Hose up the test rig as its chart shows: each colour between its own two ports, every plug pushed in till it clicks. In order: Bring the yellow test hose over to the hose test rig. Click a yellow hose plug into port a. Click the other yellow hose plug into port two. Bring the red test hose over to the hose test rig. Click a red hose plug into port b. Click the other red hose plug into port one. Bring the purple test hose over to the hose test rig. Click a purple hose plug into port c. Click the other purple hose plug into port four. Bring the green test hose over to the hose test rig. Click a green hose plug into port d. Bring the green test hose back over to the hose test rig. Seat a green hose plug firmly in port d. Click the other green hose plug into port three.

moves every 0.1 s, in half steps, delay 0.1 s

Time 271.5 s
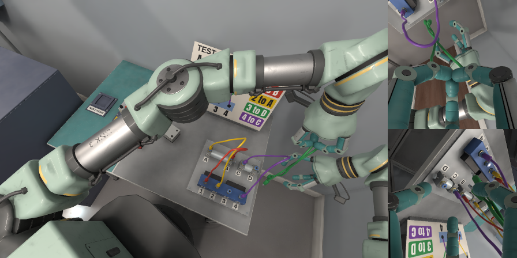C562 R597642285449586506415449511065t500459647i535520646m466520646e592591219 L583591292531594488537500593002t500508634i508497635m492495635e497557299

hold
hold
hold
hold
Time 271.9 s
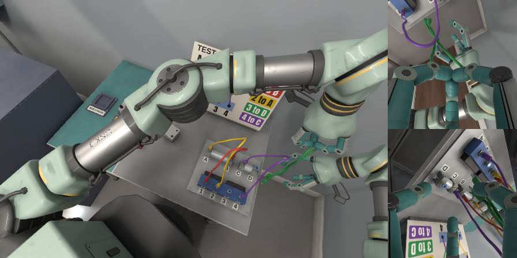C562 R597642285449586506415449511065t500459647i535520646m466520646e592591219 L583591292531594488537500593002t500508634i508497635m492495635e497557299

hold
hold
hold
hold
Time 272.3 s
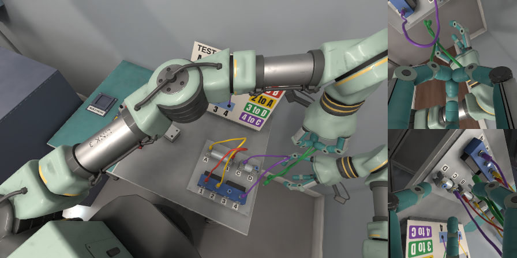C562 R597642285449586506415449511065t500459647i535520646m466520646e592591219 L583591292531594488537500593002t500508634i508497635m492495635e497557299

hold
hold
hold
hold
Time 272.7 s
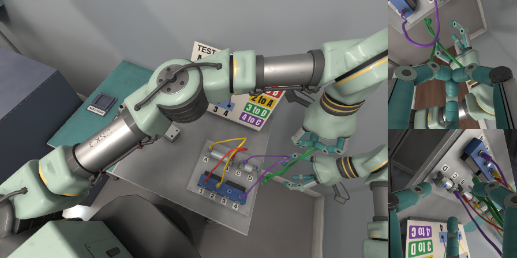C562 R597642285449586506415449511065t500459647i535520646m466520646e592591219 L583591292531594488538500593002t500508634i508497635m492495635e497557299

R498496496500506500500
R501494491499514497500
R506494483499526497500 L494498498498498499500
R509492475499538497500 L494498498498496499500
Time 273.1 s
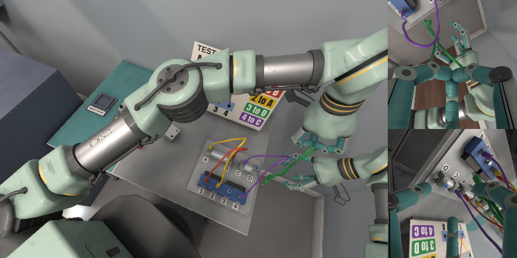C562 R597642285450586509415450515065t500459647i535520646m466520646e592591217 L583591293531594487537500593002t500508634i508497635m492495635e497557299

R513490468501548498500 L496500500497494501500
R517488466500556500500 L496500500497490501500
R517486466502556501500 L494500501494486501500
R514488471501550503500 L494500501494482501500
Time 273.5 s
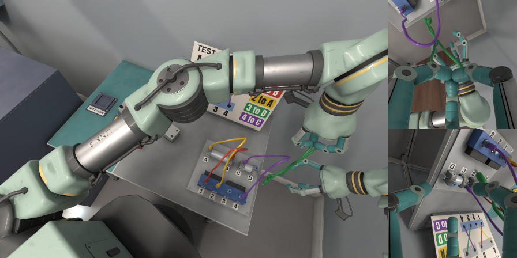C562 R601641280456587523423450540065t500459647i535520646m466520646e597594203 L583592292532594487533501594002t500508634i508497635m492495635e497558299

R508490479502536504500 L493500503492478502500
R506492487501524503500 L494500501491474504500
L494500501490470505500
R499496497500506500500 L494500501490466505500
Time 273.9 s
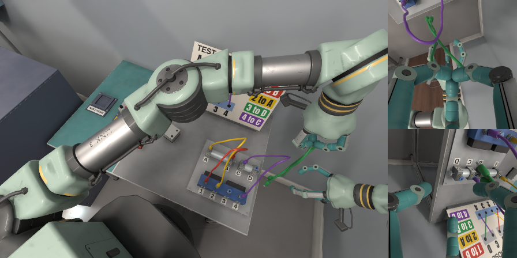C562 R603640276461586533434449555065t500459647i535520646m466520646e600597192 L583592293532594487519507598002t500508634i508497635m492495635e496558300

R497498498 L496502500488464504500
L496502500488462504500
L496502500488462504500
L494500501488462504500
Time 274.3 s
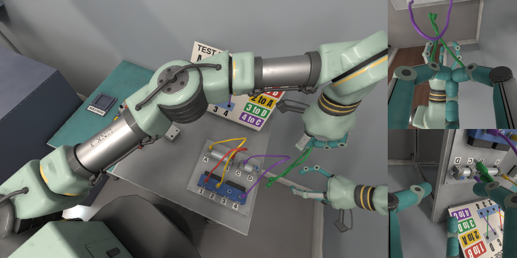C562 R603640276461586534435449556065t500459647i535520646m466520646e600597191 L584593293532594488496514599002t500508634i509497635m492495635e497559300

L494502501488462504500
L493502503485462505500
L494502501485462505500
L496500502487462506500
